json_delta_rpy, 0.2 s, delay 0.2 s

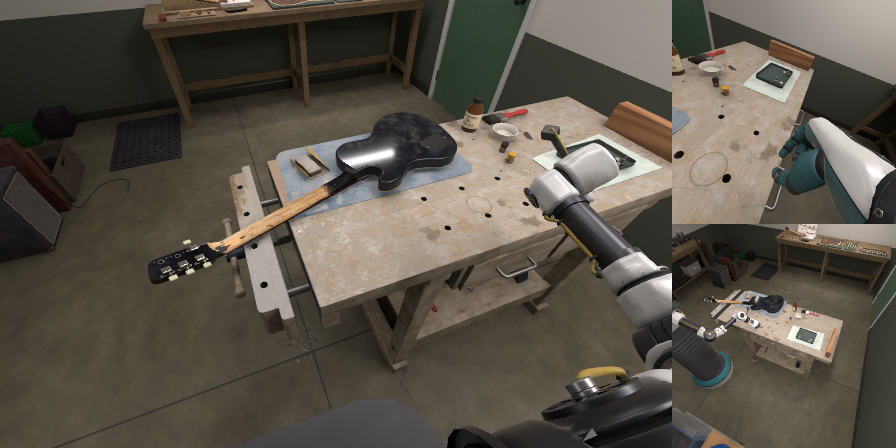R 434 -682 142, 35 3 -94, 7 -100 0, 7, tips 15 31 124, 16 63 126, 6 43 75, -10 40 66, -21 39 59. Base. Head -18 48. Camera 65 -29 662, 64 -20 -74, -31 -95 0

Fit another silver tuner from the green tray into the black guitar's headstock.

{"arm": {"position": {"x": -0.5, "y": 0.9, "z": 0.8}, "grip": 0.08}, "base": {"forward": -2.4, "left": -38.9, "turn_left": 0.8}}
